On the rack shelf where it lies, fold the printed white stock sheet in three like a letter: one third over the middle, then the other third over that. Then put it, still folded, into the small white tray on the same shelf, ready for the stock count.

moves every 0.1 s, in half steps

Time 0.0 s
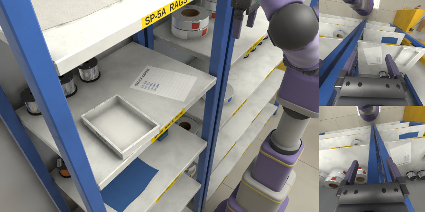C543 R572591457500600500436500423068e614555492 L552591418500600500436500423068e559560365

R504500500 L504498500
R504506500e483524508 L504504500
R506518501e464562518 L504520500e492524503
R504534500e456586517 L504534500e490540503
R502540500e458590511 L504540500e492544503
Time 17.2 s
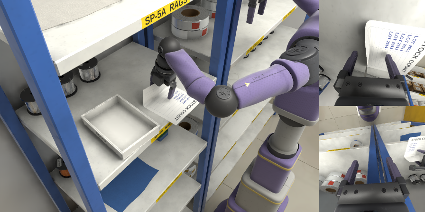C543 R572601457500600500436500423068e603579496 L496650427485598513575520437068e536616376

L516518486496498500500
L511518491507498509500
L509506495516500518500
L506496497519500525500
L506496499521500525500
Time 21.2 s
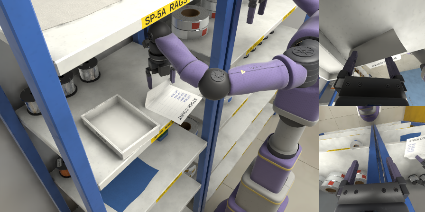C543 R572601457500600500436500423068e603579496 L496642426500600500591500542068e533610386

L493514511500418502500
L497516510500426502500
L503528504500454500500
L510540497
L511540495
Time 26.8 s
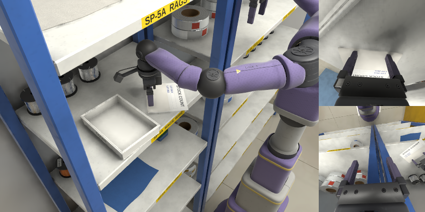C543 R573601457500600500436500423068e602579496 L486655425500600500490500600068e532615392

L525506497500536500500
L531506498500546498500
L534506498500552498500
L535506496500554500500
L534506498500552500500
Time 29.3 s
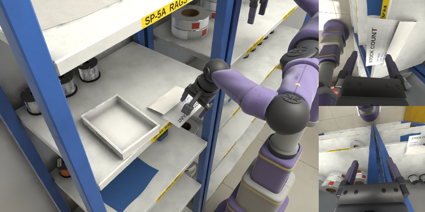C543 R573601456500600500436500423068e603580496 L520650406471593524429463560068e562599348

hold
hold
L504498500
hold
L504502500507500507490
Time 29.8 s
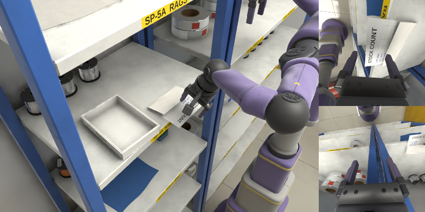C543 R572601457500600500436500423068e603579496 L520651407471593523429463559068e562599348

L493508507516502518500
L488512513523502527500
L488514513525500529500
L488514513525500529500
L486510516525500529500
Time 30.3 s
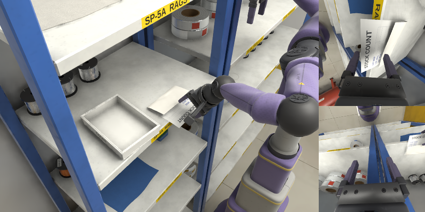C543 R572601457500600500436500423068e603580496 L516654409451577541441436550058e567598345

L486508516521500527500e503538494
L486508516517500522500e499544496
L488508515510500513500e492532499
L495512509498500500500
L500516504491500491500
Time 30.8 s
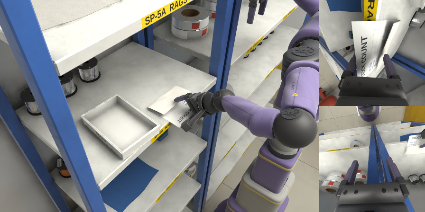C543 R572601456500600500436500423068e603579496 L512658413441564550451423541058e566606345

L502514502491500489500
L504512500491500491500
L504510500493500493500
L504504499489500489500
L506498497482500480500
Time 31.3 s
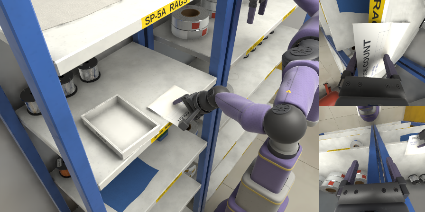C543 R573601457500600500436500423068e603579496 L511660413448573544444432547058e562605347

L506496497477500473500
L506496497475500471500
L508496497475500471500
L508496497475500471500
L506494499475500471500
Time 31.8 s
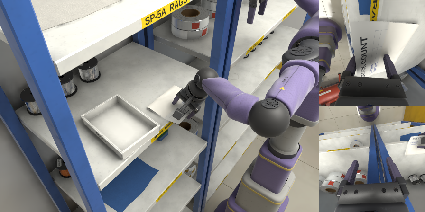C543 R572601457500600500436500423068e602579496 L512658412469591526430460559058e555606352

L506494499475500471500
L506494499475500471500
L506494499475500471500
L504494502475500471500
L497494506475500473500
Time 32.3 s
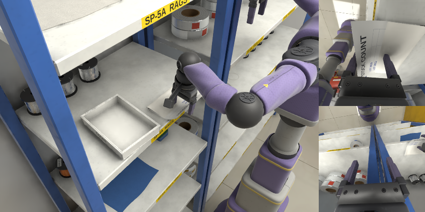C543 R572601457500600500436500423068e602579496 L512656412495600505424493564057e544609362

L493494511479502477500
L486498516488502486500
L488500515495500493500
L497502506
L502502500498500500500
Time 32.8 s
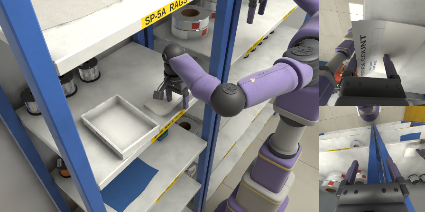C543 R572601457500600500436500423068e602579496 L509655416507600495424508565057e538611371

hold
hold
L489504507498520500490
L476504513498544500490
L474506513500566500490
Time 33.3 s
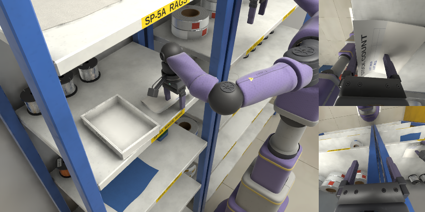C543 R573601456500600500436500423068e602579496 L506655417506600494436508576056e537611375

L476506511500580500500
L481504508498584500490
L481504506498584500490
L483504506500586500494
L483504508500586502500
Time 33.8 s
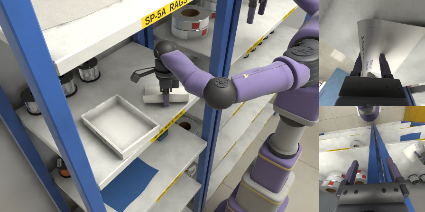C543 R572601457500600500436500423068e602579496 L499655419500600492509508599036e535612379

L485504510498584502500
L484504514498586502500
L482504516500586500500
L484504516500586500500
L486504516500586502500
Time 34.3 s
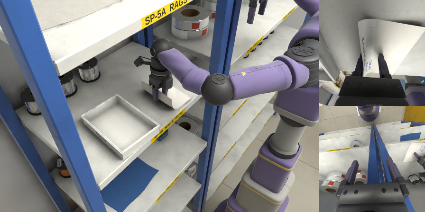C543 R572601457500600500436500423068e602579496 L494655423494600495579508561030e533612383

L488502517500584502500
L492502515500584502500e497492512
L499502512500586502500e497492508
L503502510500586502500
L507502509501584504500
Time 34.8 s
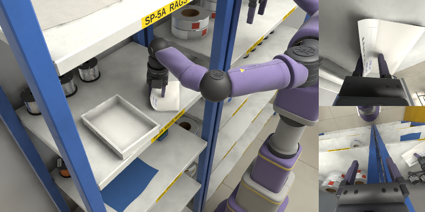C543 R572601457500600500436500423068e602579496 L492655428492600501599508485030e533611385

L509500507506584515500
L509498505513580526500
L508496501522550535500
L504494497529516542500
L505494495533502542500
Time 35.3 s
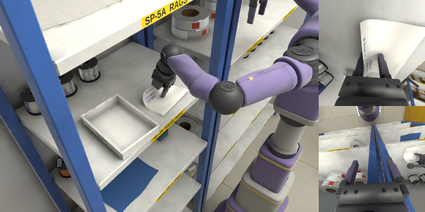C543 R573601456500600500436500423068e602579496 L493653429471593523572537441030e538611371

L506498497532502536503
L506502499519502523503
L504508500
hold
hold
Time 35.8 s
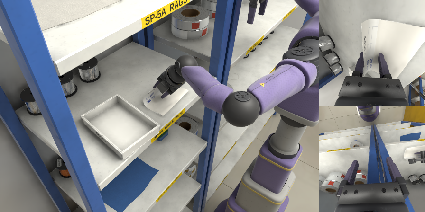C543 R573601456500600500436500423068e602579496 L494652428456582537563558447031e543610363

hold
hold
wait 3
L508514497500500500490
L513518492500500500490
L513514490504500502490
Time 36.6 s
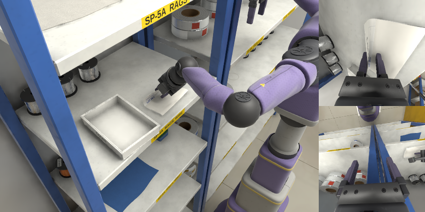C543 R572601457500600500436500423068e602579496 L494653428456582537562558447018e544610362

L516514488505498507491
L513514490510498515491
L507508495519500525495
L504508497521500527500
L504504499521500525500
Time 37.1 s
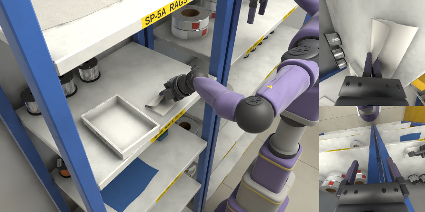C543 R573601456500600500436500423068e602579496 L496653426442567547551574457001e550608356

L504504499516500518500
L504504499509500511500
L504496499498500500500
L506486499491500489500
L506486499493500491500
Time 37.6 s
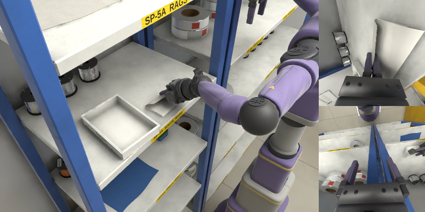C543 R572601457500600500436500423068e602579496 L496652426439561550547579461001e551608354

L508492499
hold
L506496501500500500500
hold
hold
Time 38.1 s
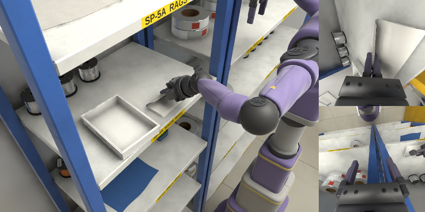C543 R573601457500600500436500423068e603579496 L497651426440563550548578460001e552607354

hold
L504500500
L500496502491500491540
L495488505477500475540
L497482510467500462540
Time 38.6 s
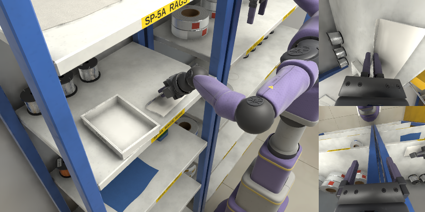C543 R572601456500600500436500423068e603579496 L495650426446572544555569454014e549608357

L501482508464500453540
L506488503462500451539
L510496497463500455500
L517504492470500466500
L522510487480500479500
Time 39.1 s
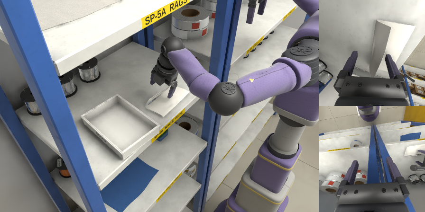C543 R572601457500600500436500423068e603579496 L496648427482597515575523438067e537611373

L520516486
L513526490503500504500
L509522493510500513500
L506504497517500522500
L506496497521500525500
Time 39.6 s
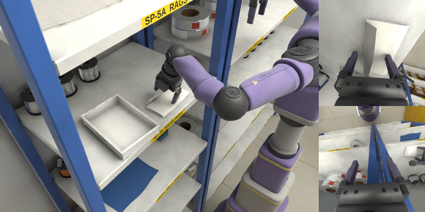C543 R573601457500600500436500423068e603579496 L499652424476595519573530439066e540611368

L506496497521500525500
L506500499518500520500
hold
hold
hold
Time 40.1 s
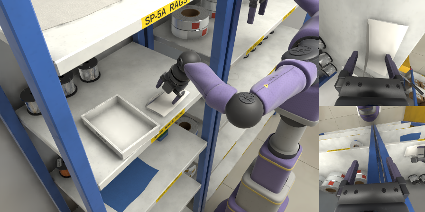C543 R573601456500600500436500423068e602579496 L499650424464589530568546443066e545609361

hold
L508510497500500500473
L513514492498500498500
L515516490497498494500
L511510495493500491500
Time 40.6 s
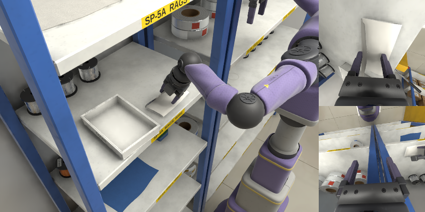C543 R572601457500600500436500423068e602579496 L501652422467590528570543442039e546609360

L504508500486500484500
L502512502481500477500
L502512502479500475500
L502512502477500475500e467504552
L504514502477500475500
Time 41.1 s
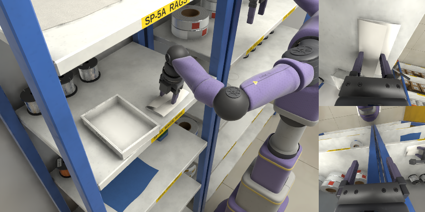C543 R572601457500600500436500423068e602579496 L501654422487599511576517437039e539611370

L504512500479500475500
L504508500481500475500
L504504500482500480500
L506502501489500489500
hold
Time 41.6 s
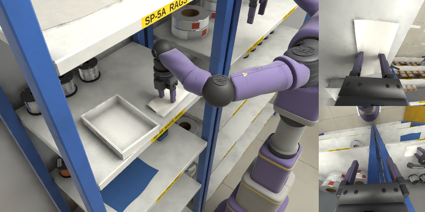C543 R572601457500600500436500423068e602579496 L501655422506600495577492436039e534612381

hold
hold
L511504495496500498529
L515502492497500496500
L517502490
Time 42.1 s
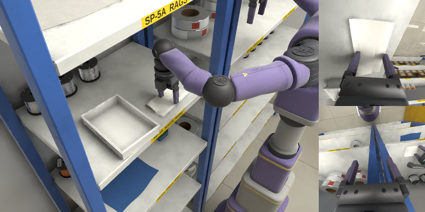C543 R572601457500600500436500423068e602579496 L502654421507600494576491436061e534612381

L518500488
L511486491500500502500
L506468499503496504500
L503446504507482509500
L499436510506464513500
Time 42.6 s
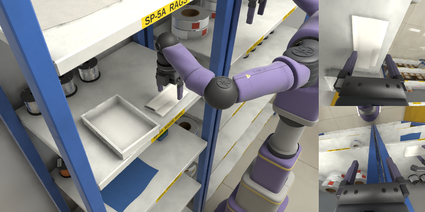C543 R572601457500600500436500423068e603579496 L503646421502600498583497444068e535610377

L490452515503436508500
L482476518502410502500
L481488520500400500500
L486492518500400500500
L486504514500408502500
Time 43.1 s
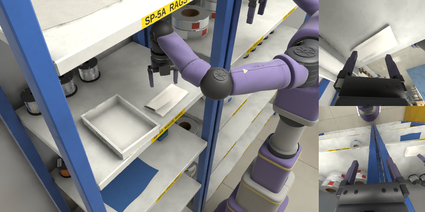C543 R572601457500600500436500423068e603579496 L497641426501600500596499526068e533608383

L487518510498416502500
L490524513500418500500
L492522515500424502500
L497514508500454502500
hold
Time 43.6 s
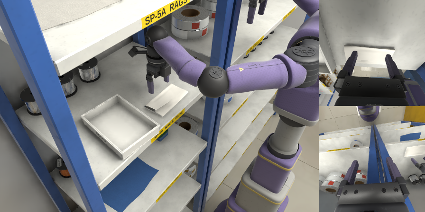C543 R572601457500600500436500423068e603579496 L494646428500600500564500577068e532610388

L504498500500498500500
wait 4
L506498501
hold
hold
L500510504509500511500
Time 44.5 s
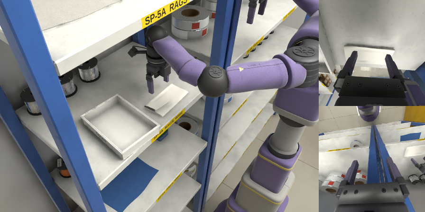C543 R572601457500600500436500423068e603579496 L494646429500600500564500577068e532610388

L495522505517500522500
L500524502519500525500
L504520499519500523500
L509516495514500516500
L513512494
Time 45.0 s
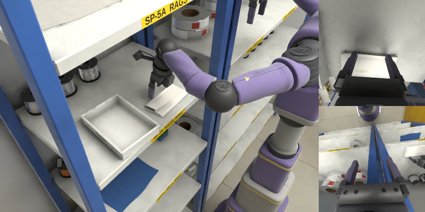C543 R572601456500600500436500423068e603579496 L493652429481597516564500577068e536613376

L517508494
L517506492498500498500
L518506488493500493500
L518506488490500487500
L517508490486500482500
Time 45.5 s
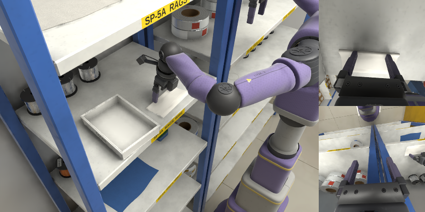C543 R572601457500600500436500423068e603579496 L496654426484598513564501577068e536613375

L515508490484500480500
L515506490486500482500
L515508492488500486500
L513508492493500491500
L511508493
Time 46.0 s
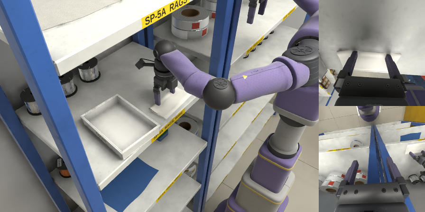C543 R572601457500600500436500423068e602579496 L499655424499600500564500577067e535613380

hold
hold
hold
L511508493
L518508488498502500500
